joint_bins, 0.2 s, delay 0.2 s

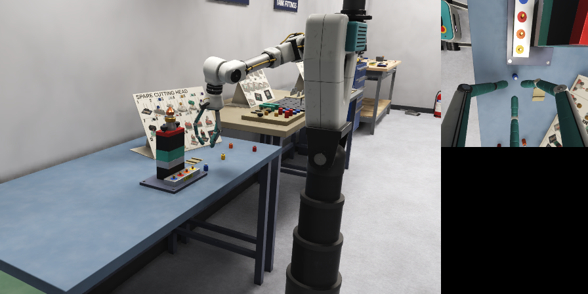R joints 82 55 -101 124 66 -79 100, 510 -227 124, 13 -7 -99, 88 -45 15, 32, tips 0 -22 200, 19 11 200, -19 11 199. Torso joints 423. Base. Camera -234 1026 548, 46 -84 -29, -87 -49 3

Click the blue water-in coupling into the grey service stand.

122 127 126 123 122 135 123 47 128 128 128 128 128 128 128 128 128 128 128 128 128
